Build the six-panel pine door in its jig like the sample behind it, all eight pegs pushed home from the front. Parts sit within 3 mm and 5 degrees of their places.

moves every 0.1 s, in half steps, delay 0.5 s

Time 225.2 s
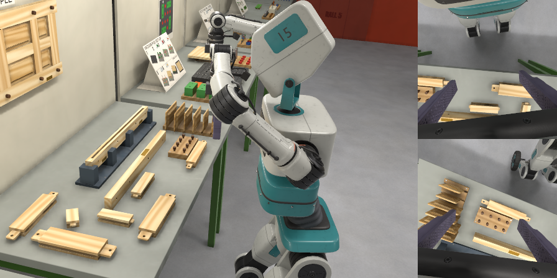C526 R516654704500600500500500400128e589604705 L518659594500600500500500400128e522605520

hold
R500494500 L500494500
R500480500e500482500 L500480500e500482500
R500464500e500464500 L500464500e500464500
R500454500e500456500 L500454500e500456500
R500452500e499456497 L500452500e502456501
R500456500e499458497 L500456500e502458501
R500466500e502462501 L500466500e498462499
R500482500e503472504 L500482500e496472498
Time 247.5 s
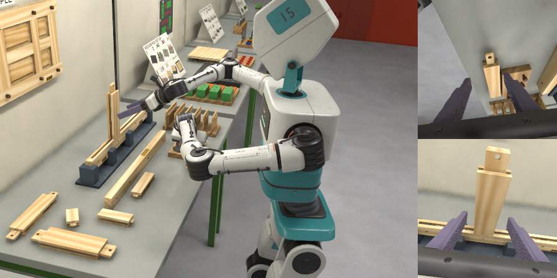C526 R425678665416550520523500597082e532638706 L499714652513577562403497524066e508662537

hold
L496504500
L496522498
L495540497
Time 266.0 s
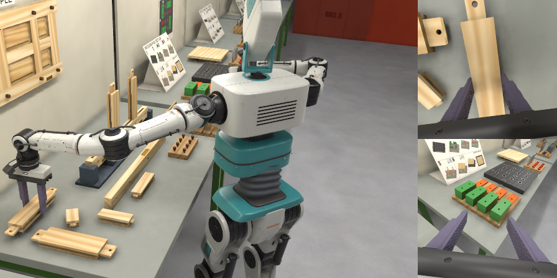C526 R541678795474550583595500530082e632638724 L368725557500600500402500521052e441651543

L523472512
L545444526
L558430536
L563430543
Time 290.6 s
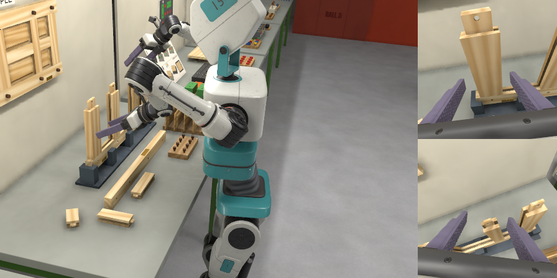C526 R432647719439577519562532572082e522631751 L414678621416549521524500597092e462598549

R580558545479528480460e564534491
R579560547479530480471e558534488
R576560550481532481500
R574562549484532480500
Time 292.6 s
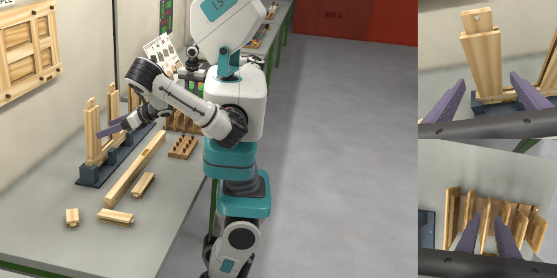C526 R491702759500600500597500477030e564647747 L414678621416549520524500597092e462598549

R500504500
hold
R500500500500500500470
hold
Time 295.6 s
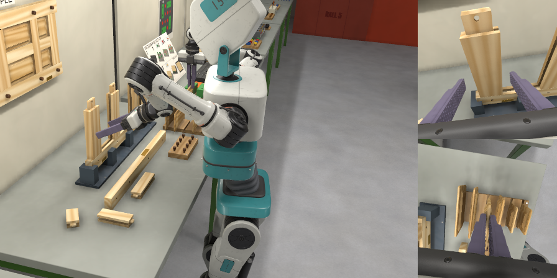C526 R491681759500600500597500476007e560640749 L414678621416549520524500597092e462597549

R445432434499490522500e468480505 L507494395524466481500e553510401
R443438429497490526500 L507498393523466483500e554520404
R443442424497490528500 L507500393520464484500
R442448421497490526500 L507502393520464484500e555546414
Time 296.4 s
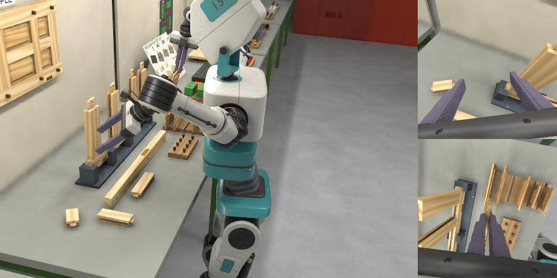C526 R474654739479598499597521485007e546635752 L417672584425565507481468593092e477599511

R443464415499494520500e426482485 L512508393516460488500
R442466414498494517500e433466480 L514510394515460490500
R444466413500496513500e437456478 L515510395514460491500
R444468413500500509500e438446471 L518510394514460491500
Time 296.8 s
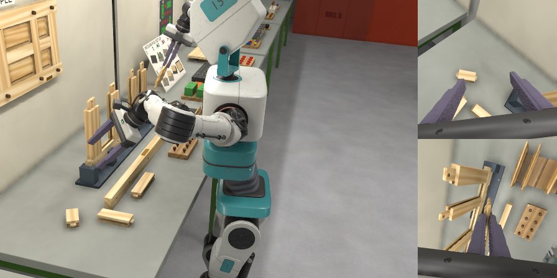C526 R461644721461592496592539492007e531636753 L420673561432574498453459578092e491611493

R443470415499502506500e439444465 L523514394512458490500
R445472416499504502500e439436454 L526514396511458492500
R444474418500506496500e440428443 L529514400508460493500
R444474418501508489500e440424429 L534516411507462495500
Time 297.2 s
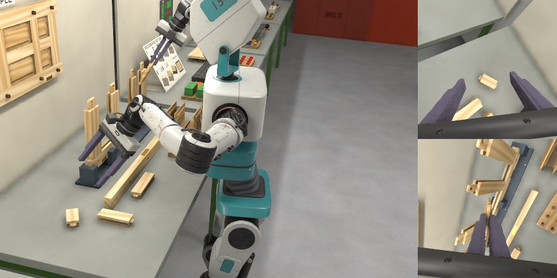C526 R448636702448585493585552495007e513632750 L422675537441580489429455555092e504625482

R446478419501512482500e446418414 L533514429506468497500
R447482422503518474500e453412398 L522508459501482498500
R448488424503520470500e456414379 L507502488498494499500
R454500430502518471500e461440382
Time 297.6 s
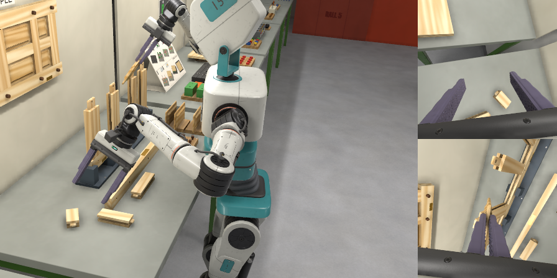C526 R435628681446584495584554493007e495615737 L428678511453586480413457522092e518639478

R462512439501514478500e463474401
R480510465499508488500
R494504490
hold
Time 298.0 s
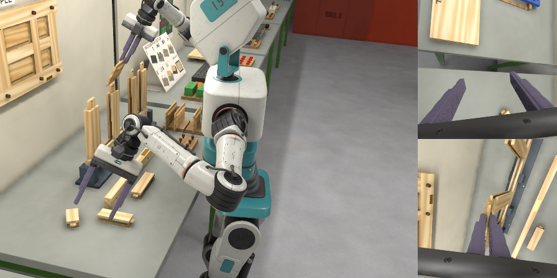C526 R424624665458591501590542487007e486600721 L434681499458588475409458504092e523645478

hold
R496510500498498495500
R492518502497498489500
R489520503497500485500
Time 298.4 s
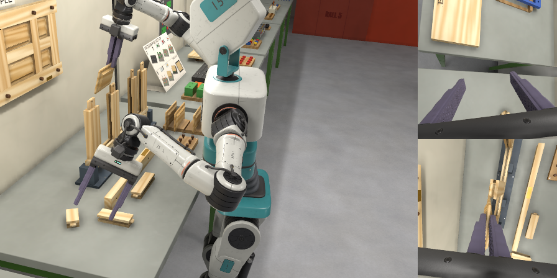C526 R416625652475597506594526477007e478592700 L434681499459588475409458503092e522644478

R486518504496500482500 L500500500
R485518503496500482500e485506469
R486518504496500482500e488502467
R486514504497500485500e485508465
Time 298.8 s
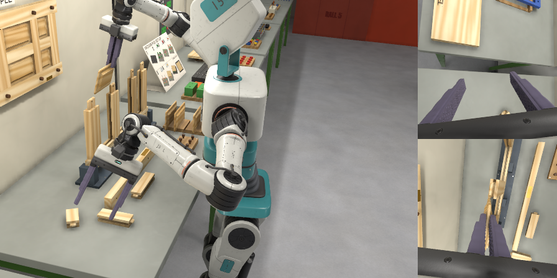C526 R416626653476597505594525477007e478593700 L434681499459587475409458504092e522644478

R487514502496500486500e484514466
R493514501498500492500e489510483
R498512499
R502510501
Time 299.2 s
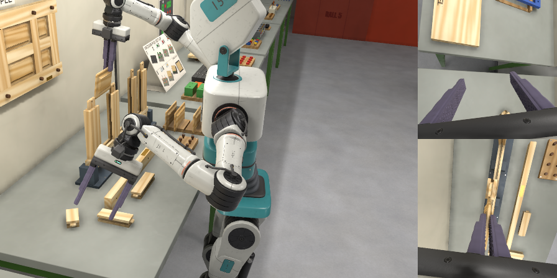C526 R413631654491600502597509477007e473595692 L434681499459587475409458504092e522644478

R502512501
R500518500
R500520500
R500512500
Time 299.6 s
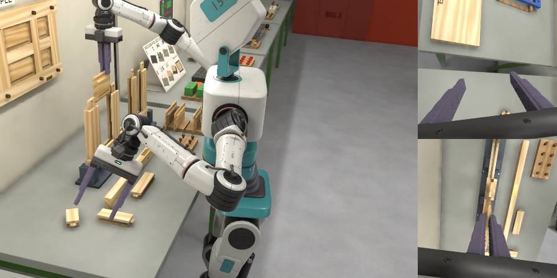C526 R411634654500600499597500477007e471598688 L434681499459588475409458504092e522644478

hold
hold
R500528500
R500558500
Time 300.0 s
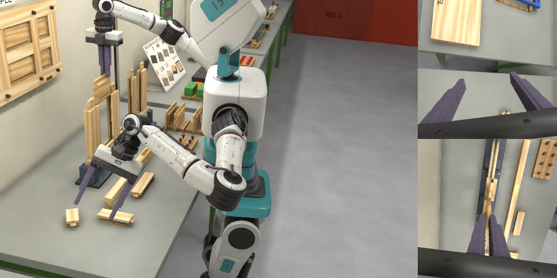C526 R411638654499600500597501477007e470599691 L434681499459588475409458504092e522644478

R499572502e495526531
R500574500e497524530
R503574499e494528528
R500574500e494530524
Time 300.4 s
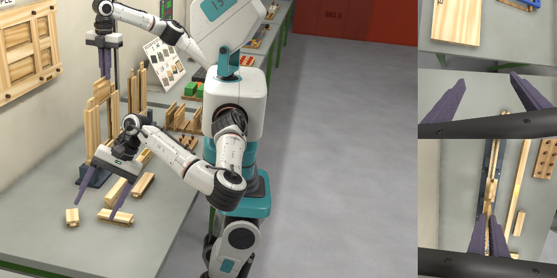C526 R411639654499600500597501477007e470600693 L434681499459588475409458504092e522644478

R500574500e492530519
R500574500e493530517
R501574498e493532517
R500572500e492530511
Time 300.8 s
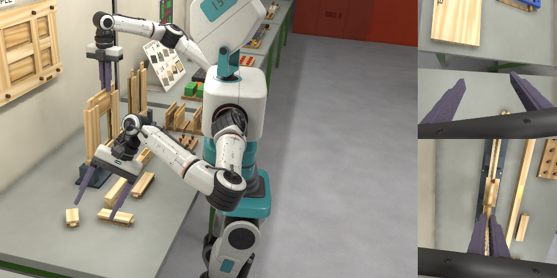C526 R411653654499600500597501477007e469605698 L434681499459588475409458504092e522644478

R500562500
R500552500
R500540500
R502530501
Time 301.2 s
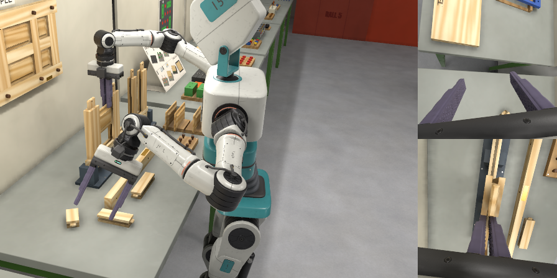C526 R411672654499600500597501477007e468613704 L434681499459588475409458504092e522644478

hold
R502504501
hold
hold
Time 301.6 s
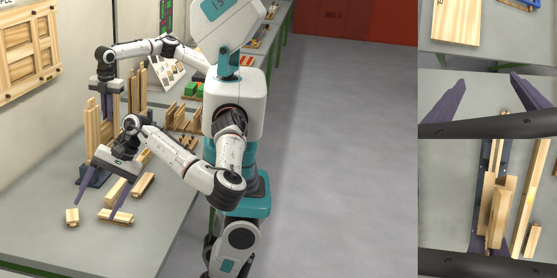C526 R411684654499600500597501477007e467618705 L434681499459588475409458504092e522644478

R500504500499500497520
hold
hold
R502504501500500500500
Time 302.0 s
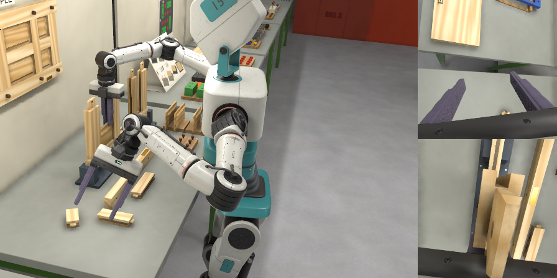C526 R411688654499600500597501477007e466619706 L434681499459587475409458504092e522644478

hold
hold
R509484496
R524458493
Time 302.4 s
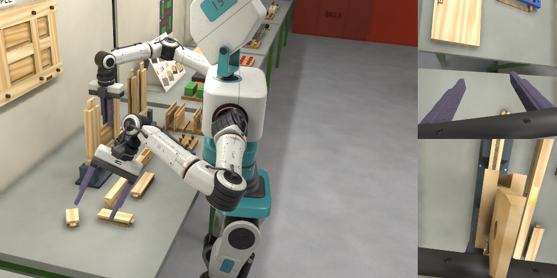C526 R411688654500600500597500477021e466620705 L434681499459588475409458504092e522644478

R547440489e519462515
R570440483e525458520
R575448499
R564456532
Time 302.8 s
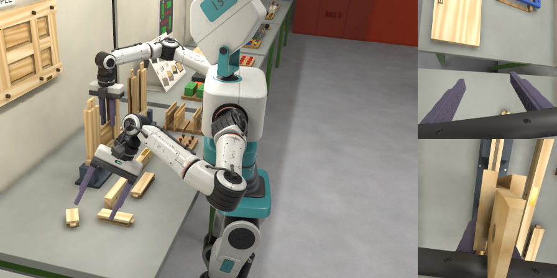C526 R411688654500600500597500477027e466620706 L434681499459588475409458504092e522644478

R552466564
R544482587
R538498598e559510572
R537506599
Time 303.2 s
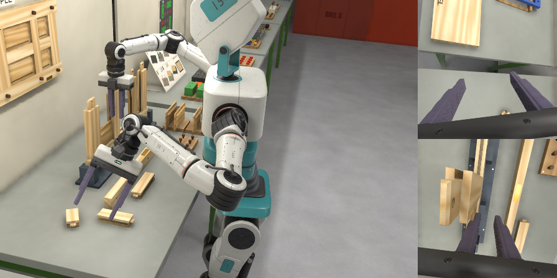C526 R423676651499600500597501477027e470613709 L434681499459588475409458504092e522644478

R537510599
R536514599
R536518599
R536520599e570530547
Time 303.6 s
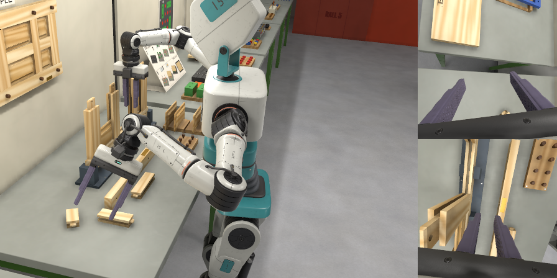C526 R435670669499600499597501477027e484612727 L434681499459588475409458504092e522644478

R535522596503500499503e570528540
R535524596
R535526596501500498500
R535530596
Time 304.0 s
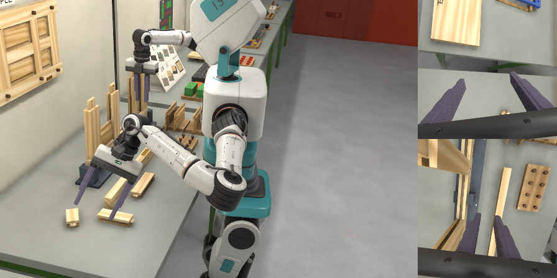C526 R442673688499600499597500477027e495617738 L434681499459588475409458504092e522644478

R536532594
R536532594
R534534593
R533540590
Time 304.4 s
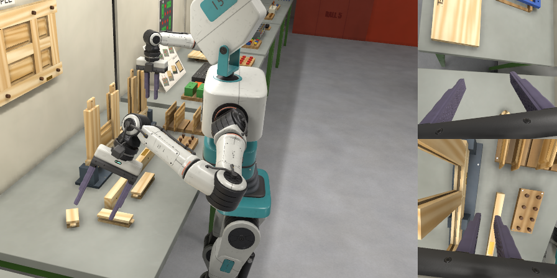C526 R450678710499600499597501477028e511625748 L434681499459588475409458504092e522644478

R531544589
R532548588
R530550580
R526550566503500499500
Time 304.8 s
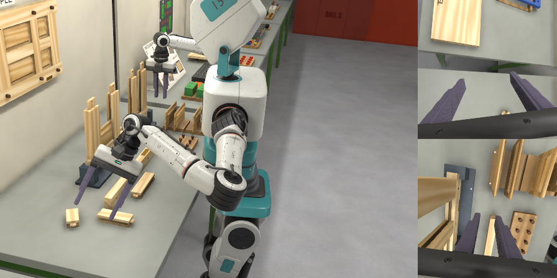C526 R459686733500600499597500477030e529635753 L434681499459588475409458504092e522644478

R517540545
R507518520
hold
R498498499
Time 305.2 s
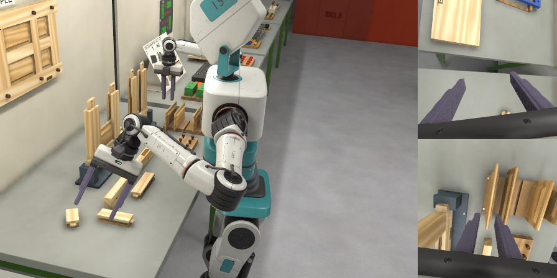C526 R465695750500600499597500477030e538640753 L434681499459588475409458504092e522644478

hold
hold
R498514499e501506498
R498528499e501506498
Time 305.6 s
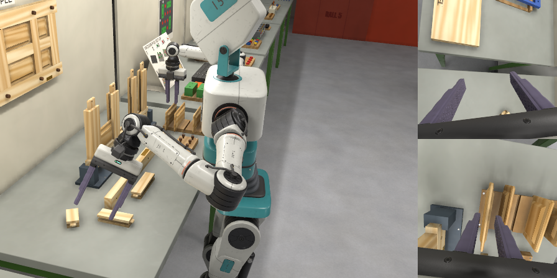C526 R468702758501600500597499477030e542641753 L434681499459587475409458504092e522644478

R498534499e503504499
R500530500e504504497
R501520498
hold
hold
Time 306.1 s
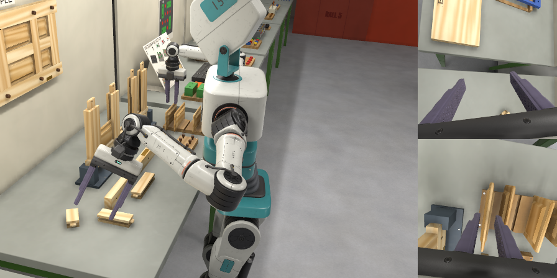C526 R468703758500600500597500477030e542642753 L434681499459588475409458504092e522644478

R502498501500500500470
hold
R500500500
hold
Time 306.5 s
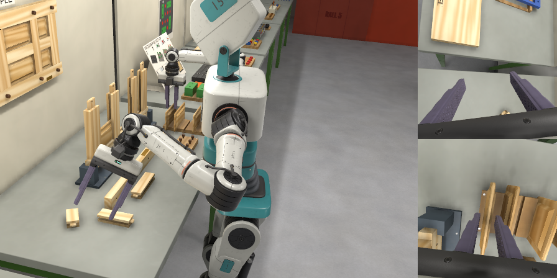C526 R468709758500600500597500477030e542643753 L434681499459587475409458504092e522644478

hold
hold
R500498500
R500482500
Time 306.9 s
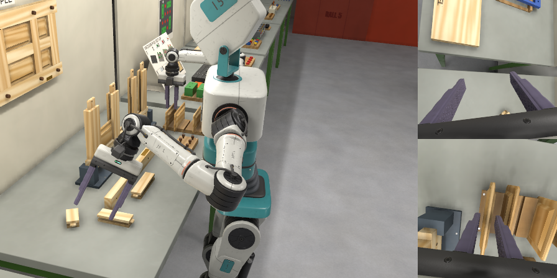C526 R468709758500600500597500477025e542643753 L434681499459587475409458504092e522644478

R500460500
R500444500
R498434499
R498426499
R500422500
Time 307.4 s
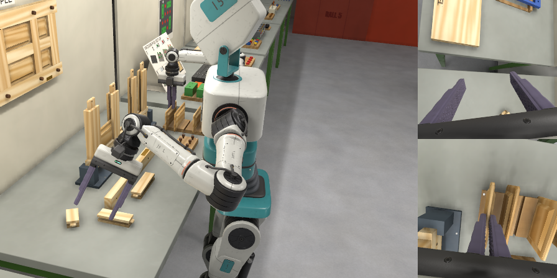C526 R468709758501600500597499477007e542643753 L434681499459588475409458504092e522644478

R500428500
R500440500
R500466500
hold
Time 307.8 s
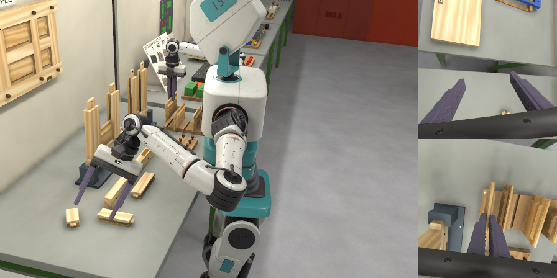C526 R468693758500600500597500477007e541641753 L434681499459587475409458504092e522644478

hold
hold
R483466493
R468434487501500503500
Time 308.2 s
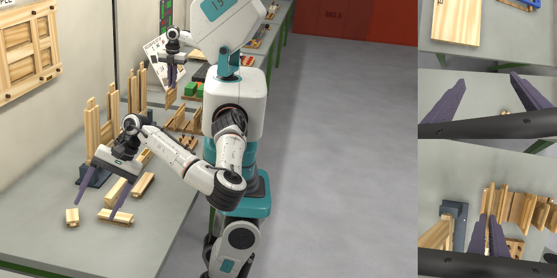C526 R468681758500600500597500477007e538639753 L434681499459587475409458504092e522644478

R465428481
R467438480501500503500e464466495
R468438479500500504500e470454493
R463428471502500505500e470442488
R458418464502500505500e464434483
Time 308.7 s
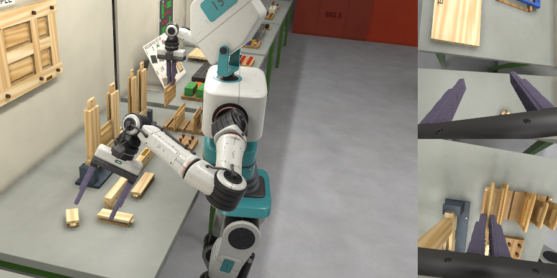C526 R465676757500600500597500477007e536638753 L434681499459587475409458504092e522644478

R454416455502500505500e459432478
R454418450501500507500e462432473
R455422444502500508500e464436469
R457424441502500508500
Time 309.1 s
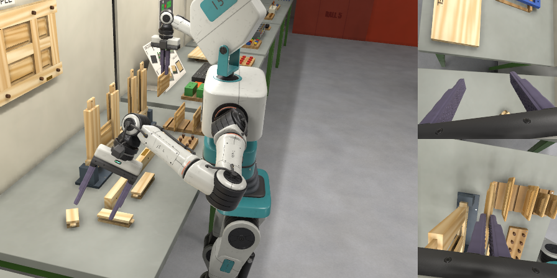C526 R458662753498600500597503477007e527630752 L434681499459587475409458504092e522644478

R455428435502500508500
R454434433501500507500
R456438429501500507500
R457442423502500510500e467452455
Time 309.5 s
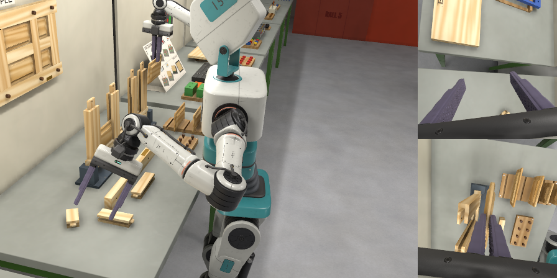C526 R448643742493600502597507477007e519615747 L434681499459588475409458504092e522644478

R458450417503500511500e473456454
R461460411502500510500e472464455
R463482408502500510500e476476464
R469506409502500510500e484486475
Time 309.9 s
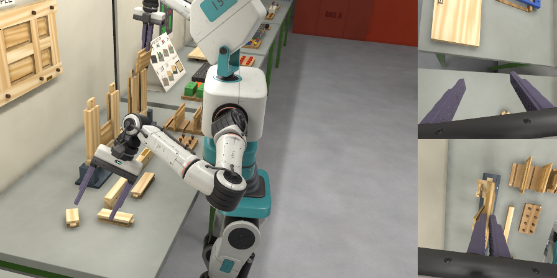C526 R438628728488599503596512477007e510603739 L434681499459587475409458504092e522644478

R484530424502500510500
R496544444501500507500
R501534473
R501512494
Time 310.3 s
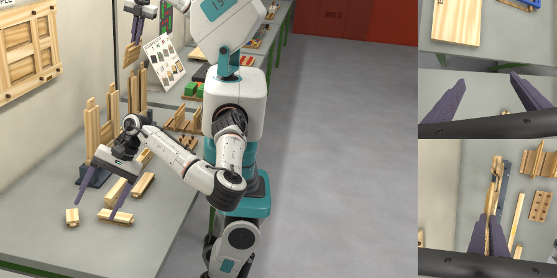C526 R429618709481598505595520477007e502593729 L434681499459587475409458504092e522644478

hold
hold
R502500501
hold
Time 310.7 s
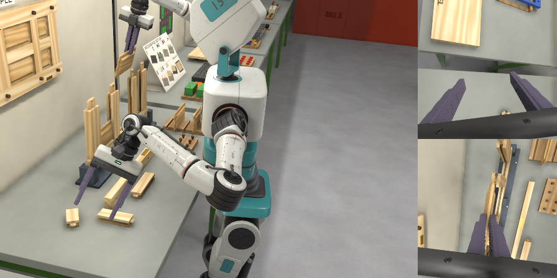C526 R426625694475597507594526477007e500593726 L434681499459588475409458504092e522644478

R497504501499500497500
R493512501497498494500
R490518502497498489500
R486518504497500485500
R485516503496502482500
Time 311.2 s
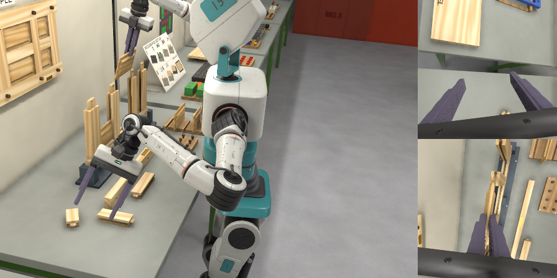C526 R426626694475597506594526477007e500593727 L434681499459587475409458504092e522644478

R487516502496500482500
R486516504496500482500
R486516504497500485500
R492514502498500490500
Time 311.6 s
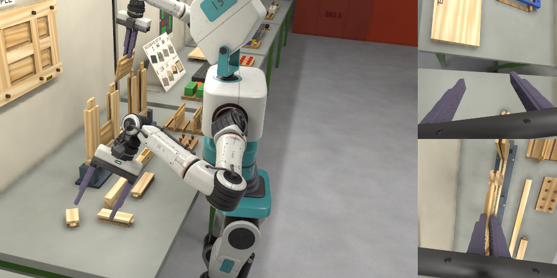C526 R425629694482598504596519477007e497594726 L434681499459587475409458504092e522644478

R497512501
R500510500500500500500
R500512500
R500514500e503500504
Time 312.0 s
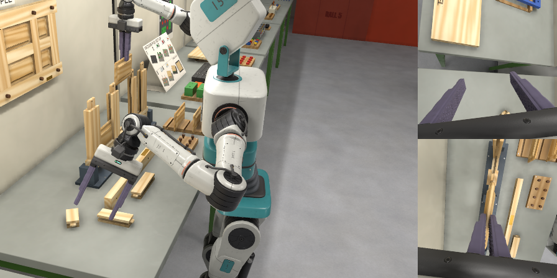C526 R421633695497600500597503477007e488595718 L434681499459587475409458504092e522644478

R500518500498500499500e503502506
R501514498
R500508500
hold
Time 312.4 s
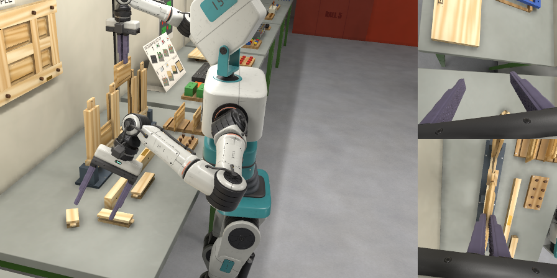C526 R421635695499600500597501477007e487596718 L434681499459587475409458504092e522644478

hold
hold
R500528500
R500558500
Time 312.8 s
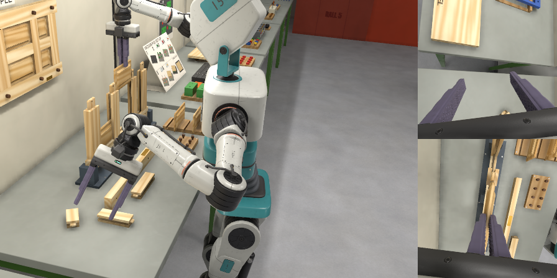C526 R421639695499600500597500477007e487597720 L434681499459587475409458504092e522644478

R500572500
R500572500e504524522
R500574500e503522520
R500574500e501524519
R500574500
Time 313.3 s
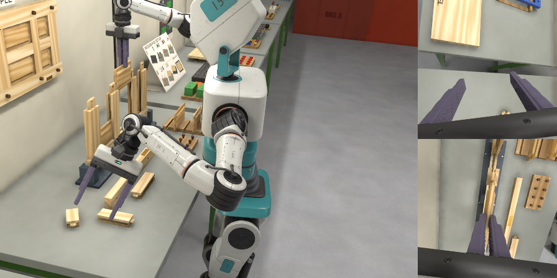C526 R421641695499600500597501477007e487598721 L434681499459588475409458504092e522644478

R502574501
R502574501
R500570500
R500562500e495518504
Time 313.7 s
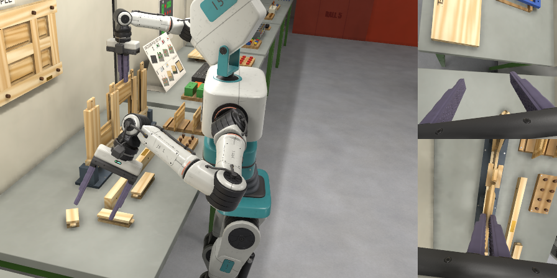C526 R421657695499600500597501477007e488604726 L434681499459588475409458504092e522644478

R500552500
R501538498
R501528498
R500514500
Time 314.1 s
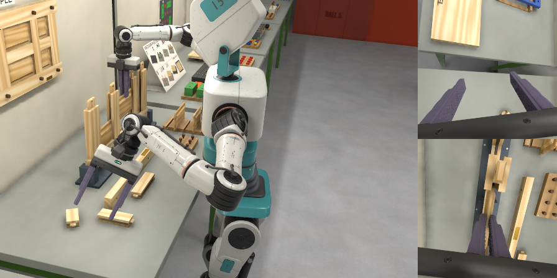C526 R421676695499600500597501477007e488612731 L434681499459588475409458504092e522644478

hold
hold
R500502500500500500520
hold
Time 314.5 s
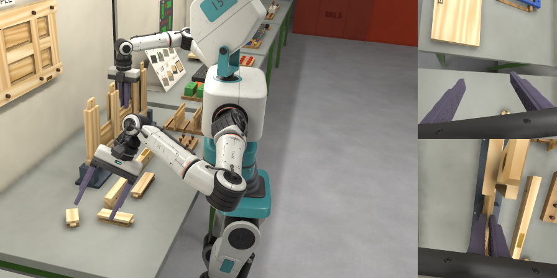C526 R421686695499600500597501477007e487615731 L434681499459588475409458504092e522645478

hold
hold
hold
hold
R507486499
